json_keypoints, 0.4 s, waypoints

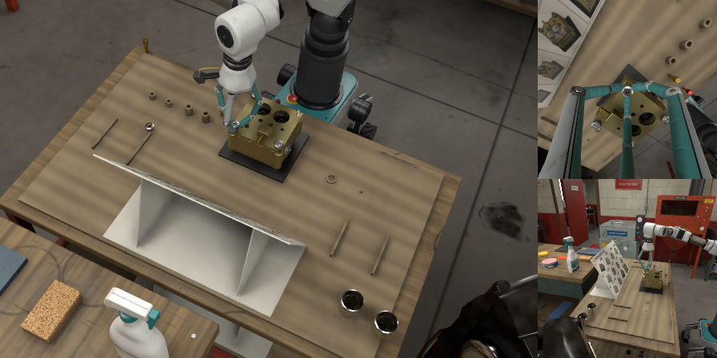R 673 62 129, 2 0 -100, -97 -25 -2, 17, tips 0 -15 199, 13 8 199, -13 8 199. Base. Camera 1451 535 1250, -51 -24 -83, -51 86 7
{"arm": {"points": [670.3, 61.6, 249.1, 690.7, 66.4, 129.5, 654.5, 57.1, 128.8], "thumb": [0.0, -14.9, 199.0], "index": [13.2, 7.6, 199.2], "middle": [-13.0, 7.6, 199.4]}, "base": [0.0, 0.0, 0.000]}

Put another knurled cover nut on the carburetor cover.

{"arm": {"points": [672.1, 64.3, 249.1, 679.6, 53.4, 129.4, 665.8, 70.7, 129.0], "thumb": [0.0, -3.4, 195.5], "index": [-2.7, -0.3, 193.2], "middle": [1.1, -1.4, 194.4]}, "base": [-0.1, 0.1, 0.000]}
